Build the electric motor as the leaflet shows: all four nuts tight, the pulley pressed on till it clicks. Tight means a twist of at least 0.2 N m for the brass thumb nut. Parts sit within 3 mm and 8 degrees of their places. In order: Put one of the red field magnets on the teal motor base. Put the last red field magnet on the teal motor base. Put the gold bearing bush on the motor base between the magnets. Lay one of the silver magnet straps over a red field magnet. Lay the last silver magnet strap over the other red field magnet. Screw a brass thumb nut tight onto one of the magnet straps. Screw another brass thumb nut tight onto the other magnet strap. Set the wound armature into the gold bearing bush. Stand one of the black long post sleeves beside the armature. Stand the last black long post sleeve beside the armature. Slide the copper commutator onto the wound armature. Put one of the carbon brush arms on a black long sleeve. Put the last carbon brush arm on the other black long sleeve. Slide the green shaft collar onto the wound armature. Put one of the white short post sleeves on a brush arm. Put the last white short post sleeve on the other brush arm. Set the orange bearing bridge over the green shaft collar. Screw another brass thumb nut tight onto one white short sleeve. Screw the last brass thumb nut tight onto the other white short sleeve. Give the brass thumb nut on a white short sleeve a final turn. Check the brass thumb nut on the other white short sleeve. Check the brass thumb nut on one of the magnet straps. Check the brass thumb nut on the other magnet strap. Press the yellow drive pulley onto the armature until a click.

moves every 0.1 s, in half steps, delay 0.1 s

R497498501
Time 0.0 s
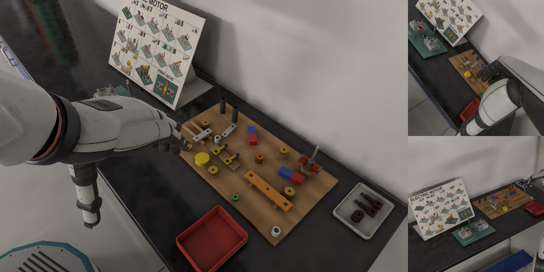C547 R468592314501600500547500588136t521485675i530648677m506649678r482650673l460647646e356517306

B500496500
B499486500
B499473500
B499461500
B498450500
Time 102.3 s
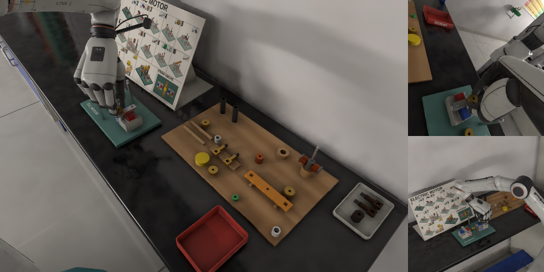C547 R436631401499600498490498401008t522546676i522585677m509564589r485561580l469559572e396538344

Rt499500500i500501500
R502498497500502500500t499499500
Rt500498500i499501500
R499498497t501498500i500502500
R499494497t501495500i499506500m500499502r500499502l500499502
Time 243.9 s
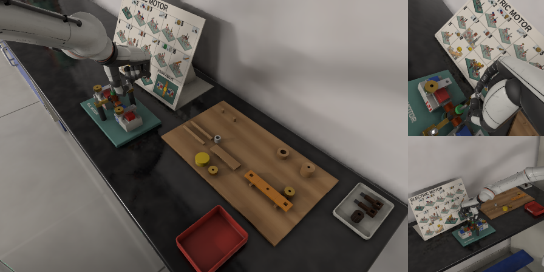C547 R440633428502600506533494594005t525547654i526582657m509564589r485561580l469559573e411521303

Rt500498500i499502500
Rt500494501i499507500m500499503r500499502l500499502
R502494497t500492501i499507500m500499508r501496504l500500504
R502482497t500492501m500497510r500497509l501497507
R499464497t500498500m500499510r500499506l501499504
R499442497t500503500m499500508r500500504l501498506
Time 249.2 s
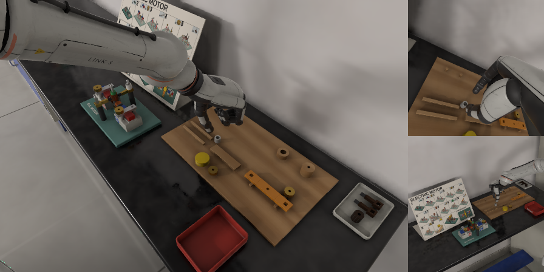C547 R509633386503600502590496544016t521540677i521592678m509562606r486557594l470556585e425520293

R499544497
R499548497
R499540497
R499526497
R498512499
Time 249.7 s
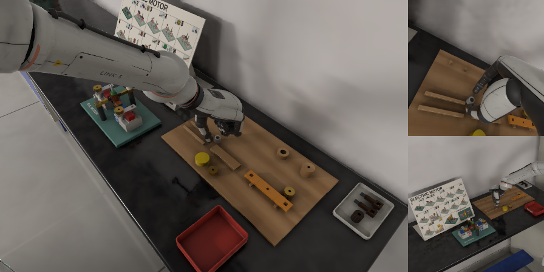C547 R509644386503600501590497544016t521540677i521592678m509562606r486557594l470556585e428522297

hold
hold
Rt501500499
Rt501505500i501496500
Rt501506500i501494500
Rt501505500i501494500
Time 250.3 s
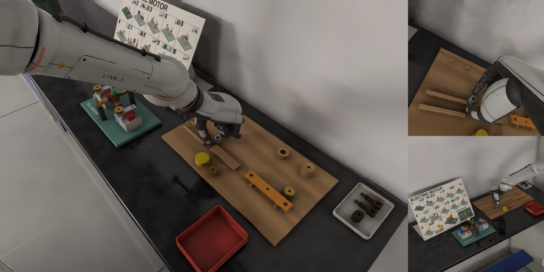C547 R509645386503600502590497544015t521541677i522592678m509562606r486557594l470556585e428523298

Rt500507500i500494500
R501502498501502498500t500506500i500494500
Rt500506500i500494500
Rt501507499i501493500
Rt501507498i501495498m500500499l500500499
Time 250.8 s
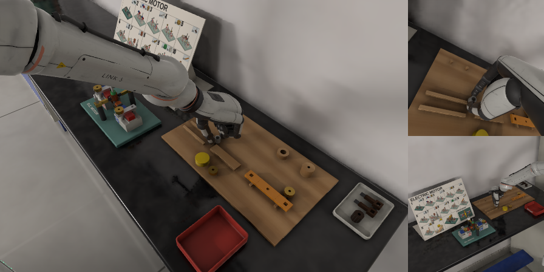C547 R509645386503600502590496543004t521547678i522583679m509562606r486557594l470556585e428523298

Rt501514496i502489496m500500496r500500497l500500497
R499502497t502520493i503483493m500499495r500500496l501500496
R499498497t502521493i503482493m500500495r500500496
R497480498t503521493i503481493m500500495r500500496l501501496
R491456499m500500495r500500496
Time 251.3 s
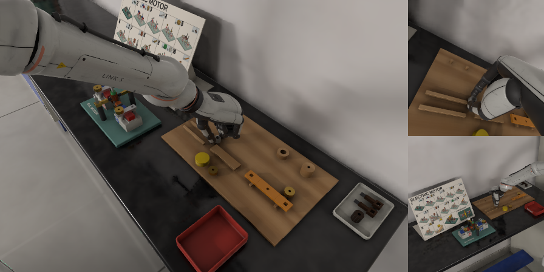C547 R509645386503600502590496543001t520549677i523581678m509561601r486557590l470556581e428523298

R473432504500502500500m500500496r500501496l501501497
R450422511500504500500m500500496r500501496l500501497
R421424521500506500500m500500496r500501496l500501497
R400434527497508501500
R388446531497510501500m500500496r500501496l500501497
